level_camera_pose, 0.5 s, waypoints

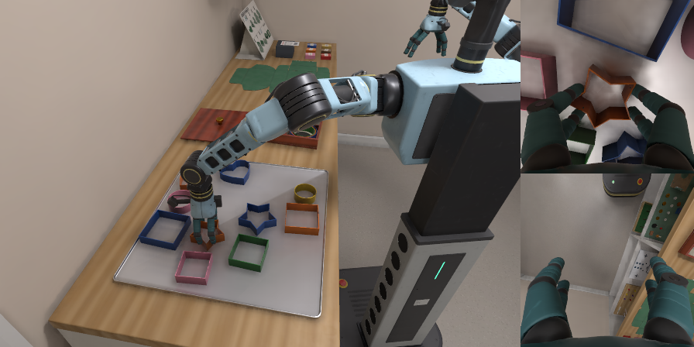R 638 428 1282, 0 100 0, -100 0 -9, 112, tips 19 -66 131, 19 66 131, -19 66 131, -19 -66 131. L -154 706 624, 0 100 0, -5 0 100, 60, tips 19 38 131, 19 -39 131, -19 -39 131, -19 38 131. Base. Camera 1589, 0 63 78, 100 0 0
R660607571500600500400500491112t500500500i500500500m500500500r500500500 L461676406500600500495500600060t500500500i500500500m500500500r500500500 B500500500

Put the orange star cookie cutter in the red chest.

L462664407500600500495500600045t500493499i500511499m500511499r500489499
